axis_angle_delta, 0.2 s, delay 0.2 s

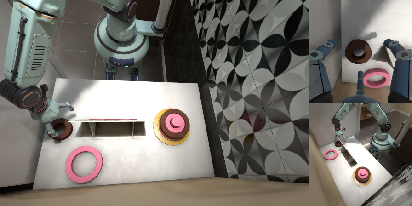R 440 -263 83, 0 0 -100, 34 94 0, 123, tips 0 -70 147, 60 35 147, -60 34 147. Base. Camera 663 33 792, -39 17 -91, 5 98 17

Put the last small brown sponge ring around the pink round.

position: 3.1 -0.1 -2.2; rotation: -0.19 -0.98 0.00 0.4; gripper: 12.3; thumb: 0.0 0.0 0.0; index: 0.0 0.0 0.0; middle: 0.0 0.0 0.0
